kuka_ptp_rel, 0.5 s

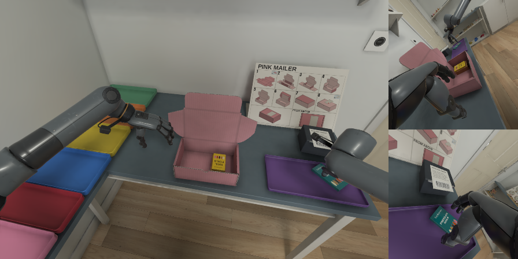R joints 37 71 -55 98 36 -71 92, 616 -418 855, 0 0 -100, 68 -73 0, 70, tips 17 4 123, 28 90 125, 6 90 125, -13 40 66. L joints 33 60 -26 97 103 -69 -50, 581 217 923, 4 -16 -99, -24 96 -17, 80, tips 17 2 124, 28 -95 125, 6 -95 125, -17 -95 121. Torso joints 637. Base. Head 9 41. Camera 133 13 1400, 74 11 -66, 15 -99 0

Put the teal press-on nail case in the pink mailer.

R: PTP_REL {A1 -1.23, A2 -1.85, A3 -0.50, A4 -4.55, A5 -1.93, A6 0.92, A7 2.85}
R: GRIP(70.0)
L: GRIP(80.0)
